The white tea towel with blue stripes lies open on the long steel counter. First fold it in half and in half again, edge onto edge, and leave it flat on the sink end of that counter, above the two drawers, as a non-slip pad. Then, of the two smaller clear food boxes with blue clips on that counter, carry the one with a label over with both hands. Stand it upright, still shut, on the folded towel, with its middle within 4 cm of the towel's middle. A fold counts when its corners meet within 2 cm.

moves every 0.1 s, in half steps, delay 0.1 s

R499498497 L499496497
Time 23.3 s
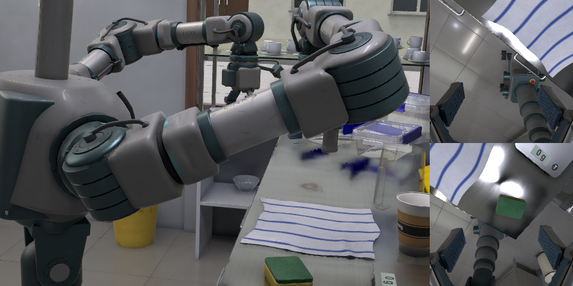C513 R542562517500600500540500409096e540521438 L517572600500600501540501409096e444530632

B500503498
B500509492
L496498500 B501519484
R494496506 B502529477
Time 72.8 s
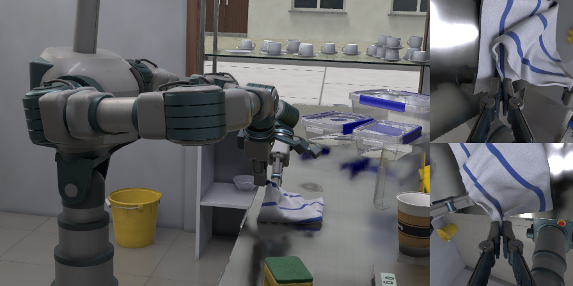C513 R529600592510589544468545417002e490545495 L540617617487575435486433427002e505571721

hold
hold
L497496501
L498494503497500501500
L497492508496500500500
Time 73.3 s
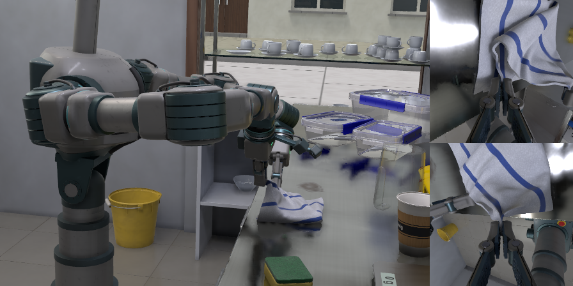C513 R529600592510589544468545417002e490546495 L540617618487574434486433427002e504571721

L498492511494500501500
L499496509494500501500
L502500508494500501500
L500502507494500501500
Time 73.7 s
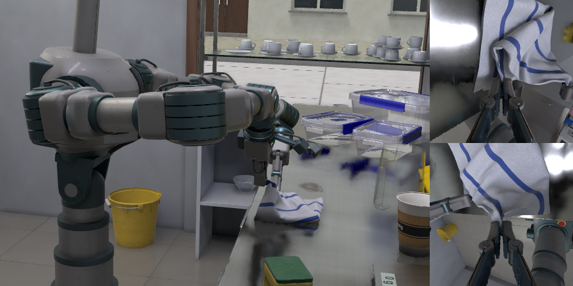C513 R529600592510589544468545417002e490546495 L540617620486571431486430430002e502571723

L500500504496500500500
L497500501
hold
hold
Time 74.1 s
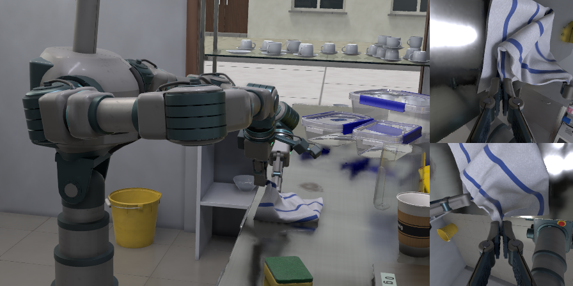C513 R529600592510589544468545417002e490546495 L541618621486570430486429431002e501571724

hold
R501492498 L497498498
R504488500499500502500 L498502499
R511480502497500501500 L498504499
R515474502497500501500 L498504499
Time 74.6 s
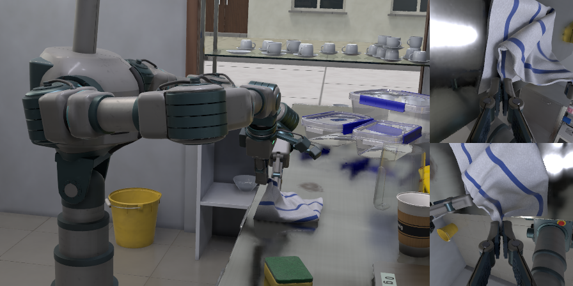C513 R530598592509590543467544416002e491545496 L541618621486570430486429431002e501572724

R518470502494500501500
R521470504494500501500
R526470504496500500500
R529472502494500501500
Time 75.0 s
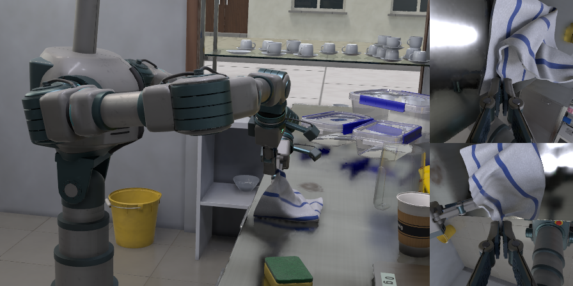C513 R535592593508591540467541415002e493541500 L541619621486570430486429431002e501572724

R534474503493502500500
R537476505493502500500
R540480504493500500500
R541484502493500500500
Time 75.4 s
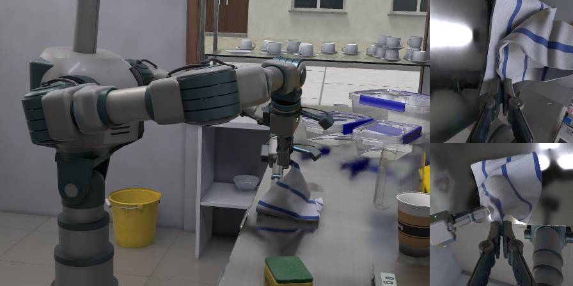C513 R542588594507593536466536413002e495539505 L541619621486570430486429431002e501572724

R539486501
R538488503496500500500
R537492502496500500500
R532494502496502500500e512494534
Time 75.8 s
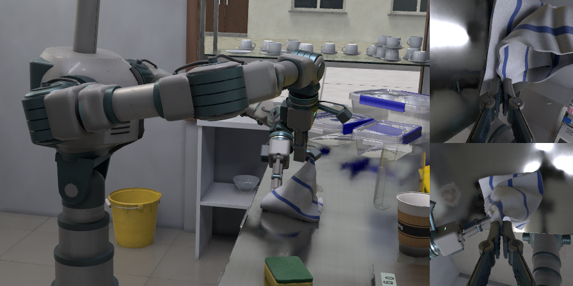C513 R553586595506595532466532412002e500538515 L541619621486570430486429431002e501572724

R523496501
R514496500498500499500
R506496499
R501496498
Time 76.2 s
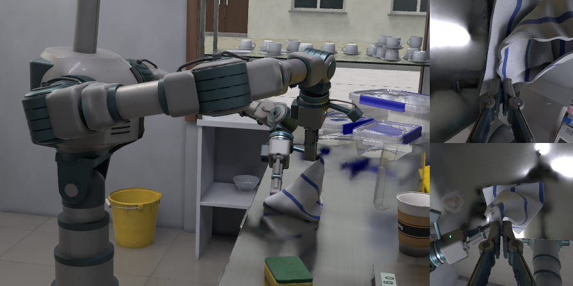C513 R557586596506595530465531411002e501538518 L541619621486570430486429431002e501572724

hold
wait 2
R500500500 L497500498
R506502502
R514506504497500501500 L498500499
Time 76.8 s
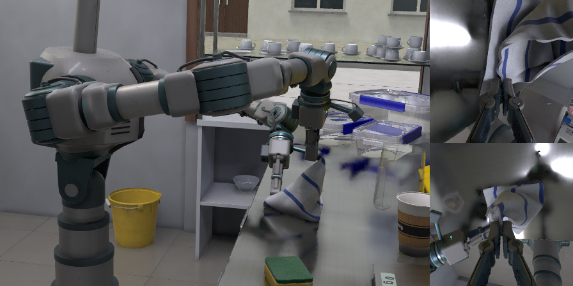C513 R557586596506595530465531411002e501538518 L541619621486570430486429431002e501572724

R521510504494500501500
R523514508494500501500
R525516509496502500500
R523518508494502498500
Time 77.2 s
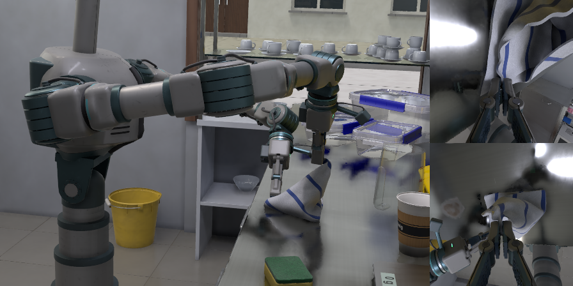C513 R562589598505596527465527410002e503540526 L541619621486570430486429431002e501572724

R521520508494500498500
R517522506496500500500
R515522507496500500500
R513522506496500500500
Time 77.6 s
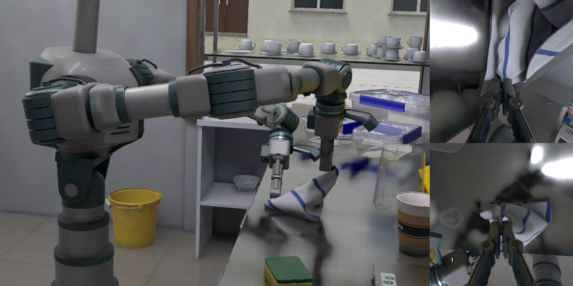C513 R567594599505597523464524410002e505543533 L541619621486570430486429431002e501572724

R511518505496500500500
R507512504
R505508503
hold
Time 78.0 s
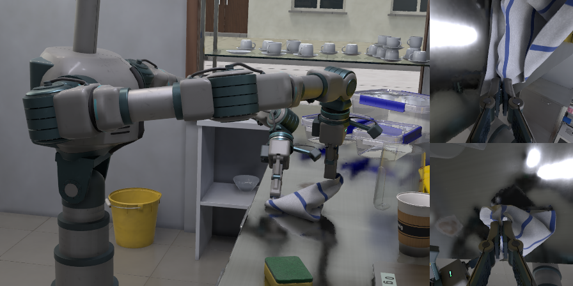C513 R570598601505598521465521409002e506544536 L541619621486570430486429431002e501572724

hold
hold
hold
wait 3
R492496497
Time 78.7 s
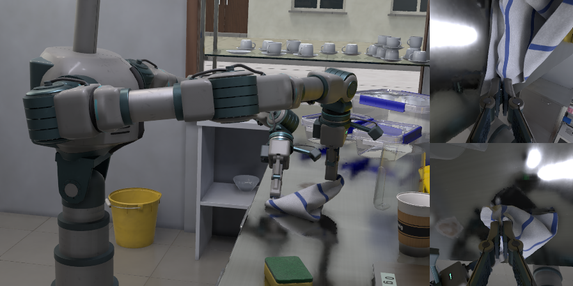C513 R570599601505598521465521409002e506545537 L541619621486570430486429431002e501572724

R487494494
R482492491503500499500
R476492489507500500500
R471490489507500500500
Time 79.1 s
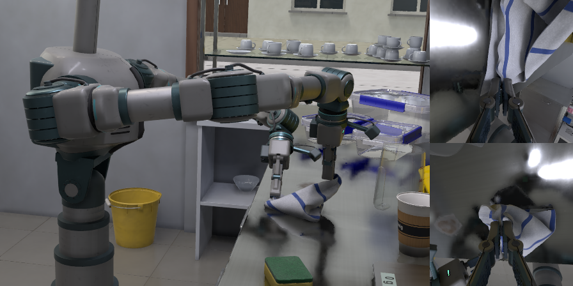C513 R568598600505597522465523409002e506544534 L541619621486570430486428431002e501572724

R469490490508500498500
R467496493508498498500
R467502496510498499500
R465508499509500501500
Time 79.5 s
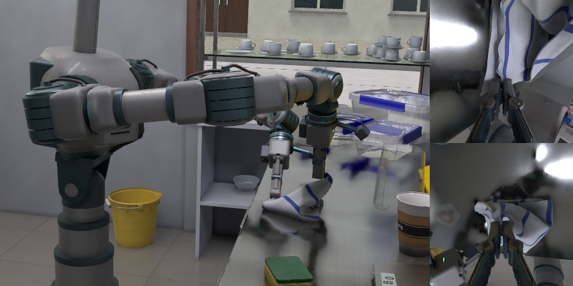C513 R561597598507595529466530411002e503544522 L541619621486570430486429431002e501572724

R464510501510500499500
R468510501508500498500
R471508501508498498500
R477506502
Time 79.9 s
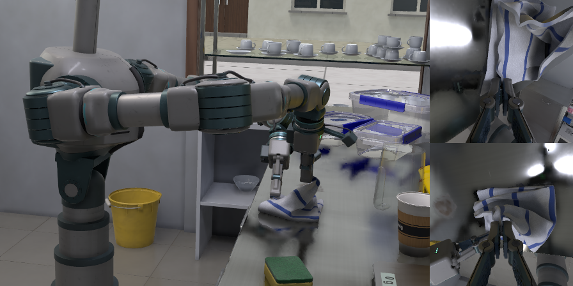C513 R555600599508594534466535413002e502546517 L541619621486570430486429431002e501572724

R483504501504500500500
hold
hold
hold
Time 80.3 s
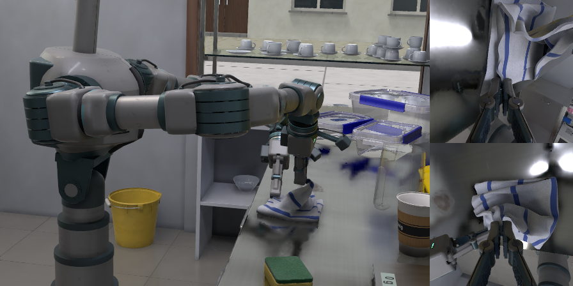C513 R552601599508593537466537414002e501547514 L541619621486570430486429431002e501572724

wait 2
L497496498
R497498501 L497492498500500500510
L498488496
R496498502498500499500e502492508 L496486495500500500518
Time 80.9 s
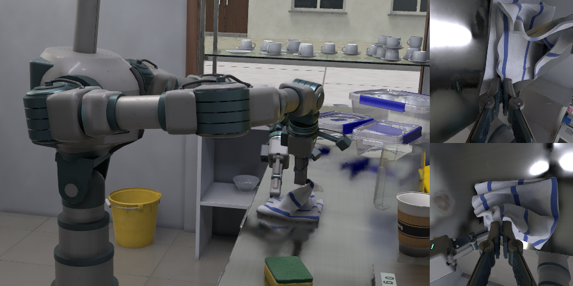C513 R553601600508593537466537414002e501547514 L541619621486570430486429431006e501572724

R493496503 L497484498
R494496506 L498484506
R493500507496504502500 L502482520
R491502511495508504500 L504482531500500500497
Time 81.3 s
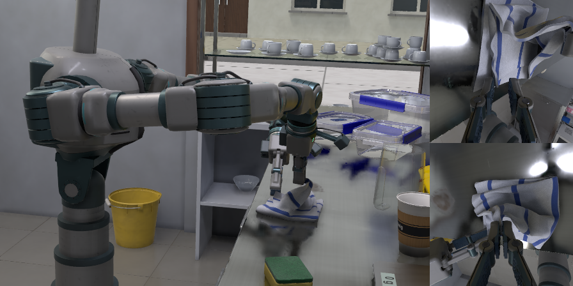C513 R552601601508593536466536413002e501545515 L541616621486570430486429431021e501571724

R485504519494516506500 L507482545
R481508526493522507500 L509482553500500500491e477484521
R478510531490524508500 L511484561e474484522
R480510532489524510500 L514486568500500500496e477486518
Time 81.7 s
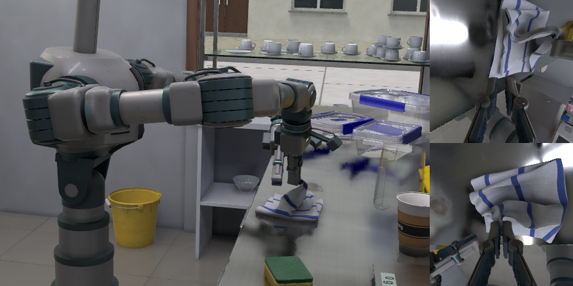C513 R549603605507595530453530417002e503544520 L543612632487570430486429431010e496568728

R481512530489524510500 L513488570
R482512529489526510500 L513488570500500500495
R483512527488526507500 L510488559
R484514525488526507500 L508490543
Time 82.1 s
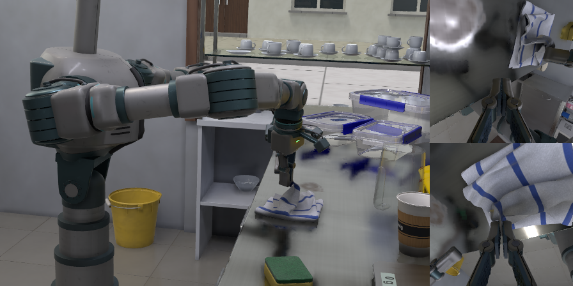C513 R546606612505598520436519425002e505542530 L546610647487570430487428432000e490565733

R485514524488524507500 L504494524
R487514525487524506500
R488514523488522504500
R489514521488518504500
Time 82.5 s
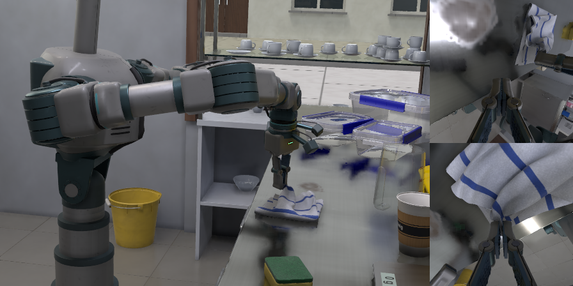C513 R543611619502600509422508438002e506541543 L547610652486570430487428432000e488565734

R490516515488512504500
R490516512489510502500
R492512509493506500500
R494506506496504500500
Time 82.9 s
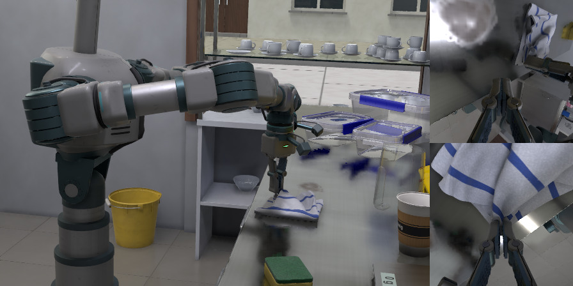C513 R541614622501600502417502444002e506542549 L547610652486570430487428431000e488565734

R496502502497502501500
hold
hold
hold
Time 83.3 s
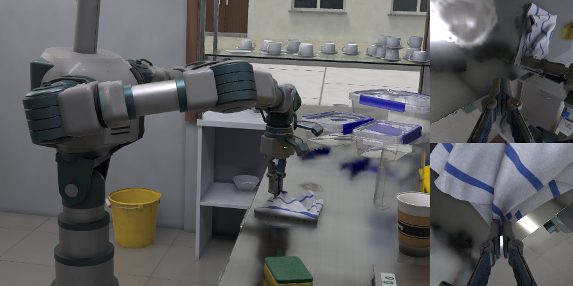C513 R541615623500600500417500445002e506543552 L547610652486570430487428431000e488565734

R499490497
R502482497
R506472494
R508466495
R509464496
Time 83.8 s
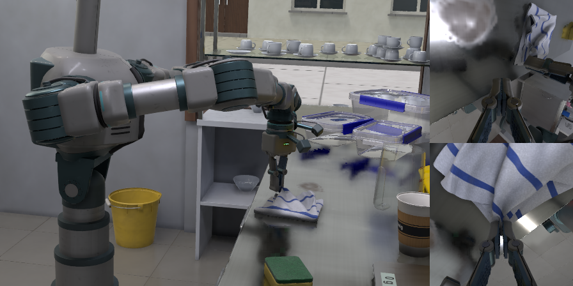C513 R542612622500600500417500445002e506541551 L547610652486570430487428431000e488565734

R508466495
R502478497
R497490501
R490504505
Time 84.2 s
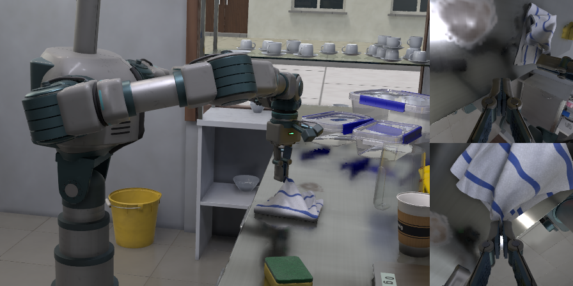C513 R544606622500600500417500445002e505539552 L547610652486570430487428431000e488565734

R486514508
R486520508
R488520504
R490522501
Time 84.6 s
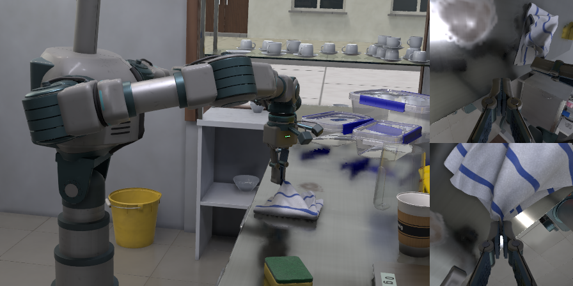C513 R542609624500600500417500445002e506540553 L547610652486570430487428431000e488565734

R493522500
R494518501
R494510501
R496504500
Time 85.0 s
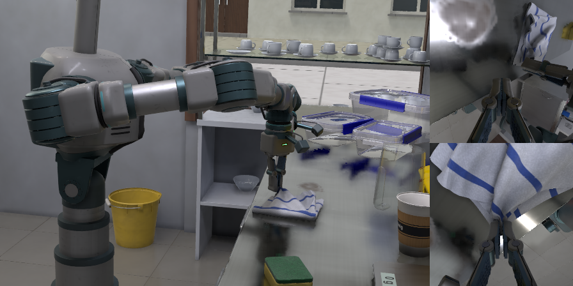C513 R541615624500600500417500445002e506543553 L547610652486570430487428431000e488565734

hold
hold
hold
R497496498500500500510
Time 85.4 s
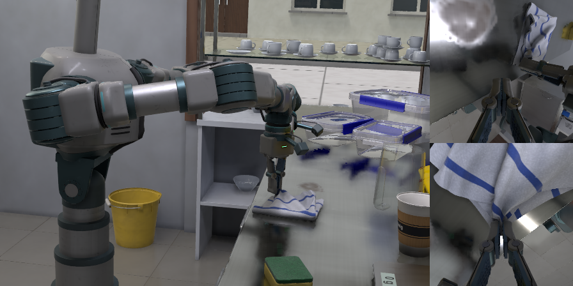C513 R541615625500600500417500445002e506543553 L547610652486570430487428431000e488565734

R497496498500500500506
hold
hold
hold
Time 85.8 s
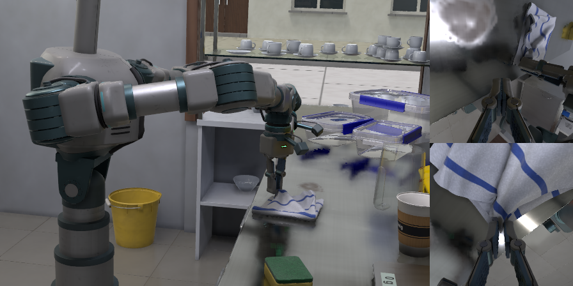C513 R541615624500600500417500445007e506543553 L547610652486570430487428431000e488565734

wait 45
R497498498500500500511
hold
hold
R498496499
R499490497500500500504
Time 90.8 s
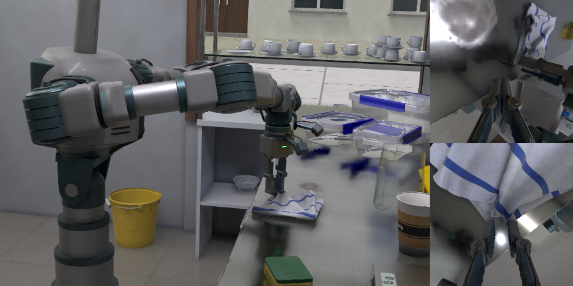C513 R541615624500600500417500445018e506543553 L547610652486570430487428431000e488565734

R498478496
R500470496501498498500
R502468494501492498500
R504474493501484498495e498490503
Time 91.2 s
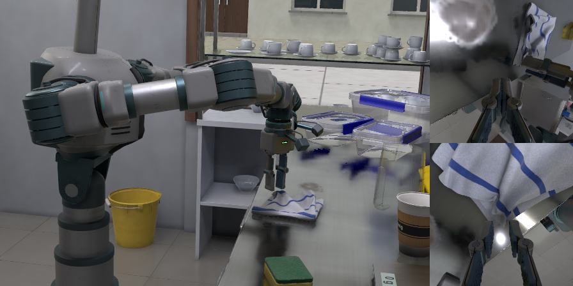C513 R541611624501600500417501444022e506541552 L547610652486570430487428431000e488565734

R507484493503474499500
R508492491503468499494
R509494489503464499500
R509492489502464497497
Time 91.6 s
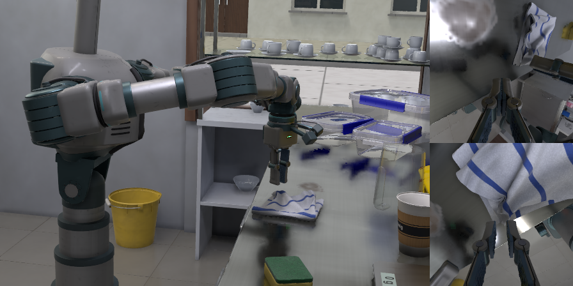C513 R543609623501600502430502428013e506540550 L547610652486570430487428431000e488565734

R510492492502466497500
R510494492504466498500
R508494491503464499500
R508494491503464499496
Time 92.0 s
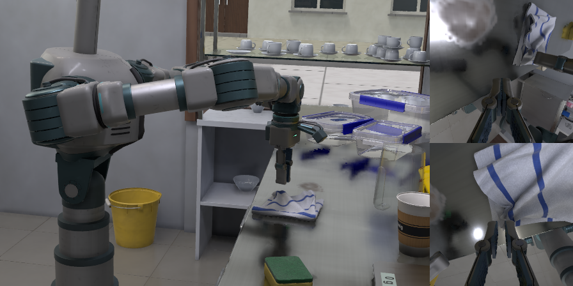C513 R546608621502600504449504414010e506541548 L547610652486570430487428431000e488565734

R508494491502466497500
R508494491502470497495
R507494493503474499500
R503494495503482499500
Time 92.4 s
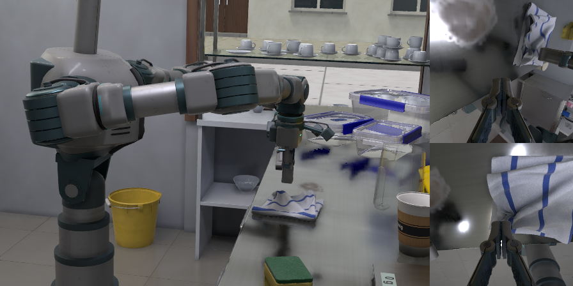C513 R548607619502600506475507403000e506543546 L547610652486570430487428431000e488565734

R499496497
hold
hold
R499500497 L494496484
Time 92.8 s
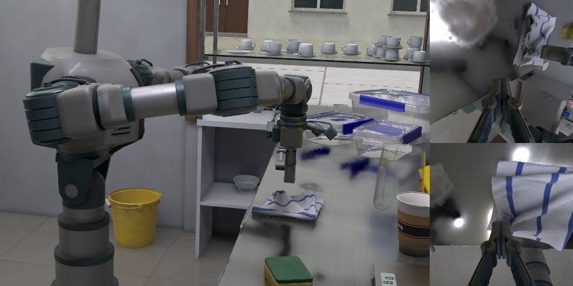C513 R549607619502600507480507402000e507543546 L547610652486570430487428431000e488565734

R506502494 L492498469497500501500
R510504492 L487500454
R510504492 L485500445496500500500
R510504492501500498500 L483498442494500501500
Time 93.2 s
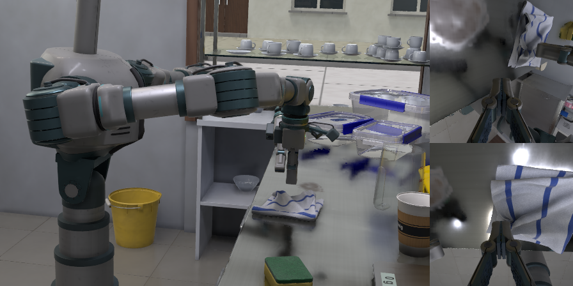C513 R550608618501600507480507402000e507544546 L546610646486569429487428432000e490566733

R512504493 L484498443494500501500
R512506493503500499500 L484500443
R509510494 L483500444496500500500e523506482
R506512494 L485506453494500501500
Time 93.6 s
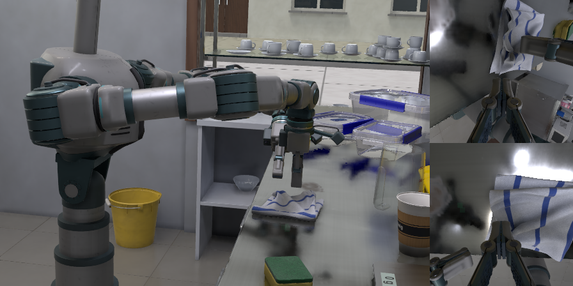C513 R554610617502600509480509402000e507547546 L542611632485566426487425435000e495568729

R499514497 L488512464494500501500
R497518498 L493518474494500501500
R497516498 L496520483494500501500
R498514499 L496520491
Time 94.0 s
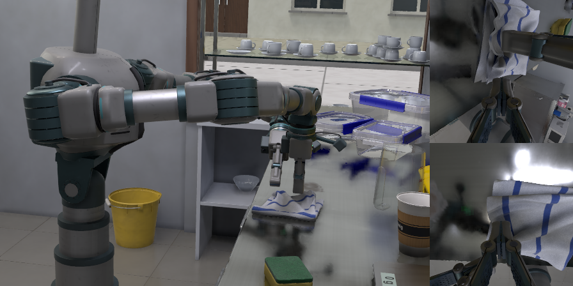C513 R554614617502600509480509402000e507549546 L541614625485563424488422438000e497571727

R497512501 L496518495
R496510500 L497514498
R497508498 L497510501
hold
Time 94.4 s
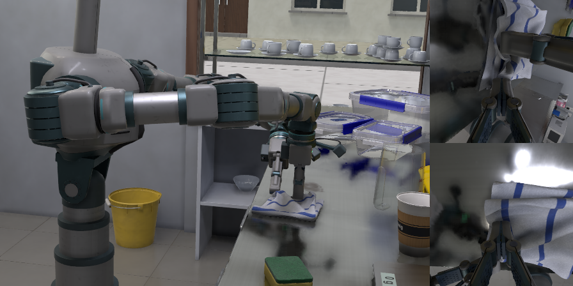C513 R554617617502600509480509402000e507550547 L541618624484562423488422439000e498572727

hold
hold
R497500498 L498502499
R497502498 L498504499
